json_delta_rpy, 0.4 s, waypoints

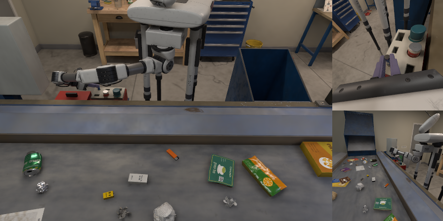R 362 -401 1002, -61 61 -51, 71 71 0, 13. Base. Camera 1294 300 1756, -72 -19 -67, -26 96 1

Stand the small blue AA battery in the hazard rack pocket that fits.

{"arm": {"position": {"x": 0.1, "y": 1.4, "z": -18.2}, "rotation": {"roll": -0.4, "pitch": -0.2, "yaw": 0.0}, "grip": 0.00}}
